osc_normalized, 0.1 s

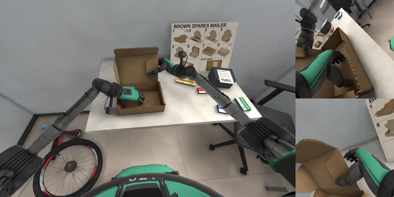R 628 -72 133, 12 93 -36, 99 -13 0, 75, tips 17 -1 124, 21 90 126, 4 89 125, -12 89 122, -28 91 108. L 469 39 17, 18 0 -98, -11 99 -2, 71, tips 14 -3 124, 20 -90 125, 4 -89 125, -13 -90 122, -27 -90 109. Base. Head -5 48. Camera 116 -7 535, 59 -6 -80, -9 -100 1

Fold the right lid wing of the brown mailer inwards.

[0.000, 0.000, 0.000, 0.000, 0.000, 0.000, -0.24, -0.002, 0.006, 0.002, 0.000, 0.000, 0.000, 0.000, 0.000, 0.000, 0.000, 0.000, 0.000, 0.000, 0.000, 0.000, -0.002, 0.002, -0.001, 0.001, 0.000, -0.004, -0.42, 0.000, 0.000, 0.000, 0.000, 0.000, 0.000, 0.000, 0.000, 0.000, 0.000, 0.000, 0.000, 0.000, 0.000, 0.000, 0.000, 0.000, 0.000, 0.000, 0.000]
